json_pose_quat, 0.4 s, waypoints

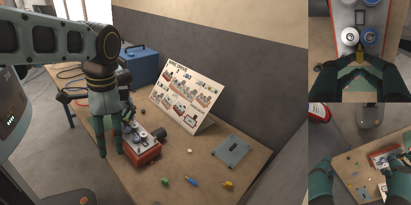R 379 -158 1150, 0 0 -100, 0 100 0, 112, tips 19 -66 131, 19 66 131, -19 66 131, -19 -66 131. L 452 128 927, 0 0 -100, -92 -38 0, 8, tips 19 12 130, 19 -12 130, -19 -5 128, -19 6 128. Base. Camera 388 -466 1456, 27 76 -58, 95 -29 6
{"right": {"position": [0.379, -0.158, 1.150], "rotation": [0.001, 0.000, -1.000, 0.000], "gripper": 0.112, "thumb": [0.019, -0.066, 0.131], "index": [0.019, 0.066, 0.131], "middle": [-0.019, 0.066, 0.131], "ring": [-0.019, -0.066, 0.131]}, "left": {"position": [0.452, 0.128, 0.927], "rotation": [0.002, -0.831, 0.556, 0.000], "gripper": 0.008, "thumb": [0.019, 0.012, 0.130], "index": [0.019, -0.012, 0.130], "middle": [-0.019, -0.005, 0.128], "ring": [-0.019, 0.006, 0.128]}, "base": [0.000, 0.000, 0.000]}

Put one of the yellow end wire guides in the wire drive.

{"right": {"position": [0.379, -0.158, 1.151]}, "left": {"position": [0.452, 0.127, 0.921], "gripper": 0.000, "thumb": [0.019, -0.002, 0.124], "index": [0.019, 0.010, 0.120], "middle": [-0.019, 0.009, 0.120], "ring": [-0.019, -0.009, 0.120]}}
